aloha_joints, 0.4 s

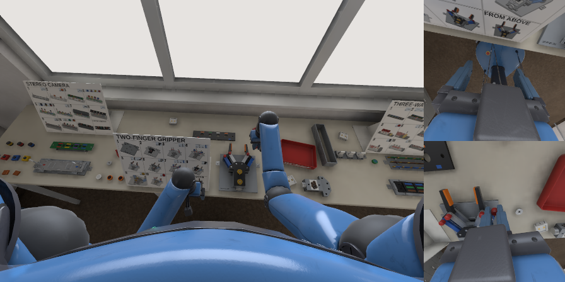R joints 0 17 82 0 -99 -5, 544 -219 97, 0 0 -100, 7 -100 0, 14. L joints -30 -19 124 0 -106 28, 283 98 111, 0 0 -100, -4 -100 0, 94. Torso joints 776. Base. Camera 99 1 886, 51 1 -86, 2 -100 0
[-0.525, -0.328, 2.172, 0.003, -1.843, 0.482, 1.00, 0.007, 0.301, 1.435, 0.000, -1.731, -0.081, 0.15, 0.776, 0.000, 0.000, 0.000]

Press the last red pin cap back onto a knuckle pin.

[-0.525, -0.327, 2.171, 0.003, -1.844, 0.481, 1.00, -0.017, 0.198, 1.570, 0.001, -1.771, -0.301, 0.10, 0.776, 0.000, 0.000, 0.000]
